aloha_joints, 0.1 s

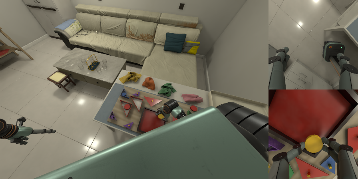R joints -29 24 112 21 -80 10, 270 -332 855, 3 0 -100, 100 -1 3, 41, tips 0 -29 145, 12 29 147, -12 29 146. L joints -15 71 105 69 -80 104, 381 491 1028, 0 0 -100, 0 -100 0, 126, tips 0 75 145, 12 -74 147, -12 -74 147. Torso joints 885. Base. Head -20 56. Camera 121 -23 1634, 52 -19 -83, -34 -94 0
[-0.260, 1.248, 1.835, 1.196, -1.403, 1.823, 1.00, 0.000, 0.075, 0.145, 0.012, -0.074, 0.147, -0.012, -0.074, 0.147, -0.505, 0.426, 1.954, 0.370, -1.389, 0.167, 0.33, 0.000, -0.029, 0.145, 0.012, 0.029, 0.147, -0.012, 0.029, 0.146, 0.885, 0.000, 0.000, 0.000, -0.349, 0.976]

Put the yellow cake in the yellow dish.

[-0.266, 1.254, 1.834, 1.200, -1.395, 1.824, 1.00, 0.000, 0.075, 0.145, 0.012, -0.074, 0.147, -0.012, -0.074, 0.147, -0.506, 0.424, 1.956, 0.367, -1.390, 0.167, 0.21, 0.000, -0.018, 0.143, 0.012, 0.021, 0.145, -0.012, 0.021, 0.144, 0.885, -0.030, -0.050, -0.116, -0.349, 0.976]
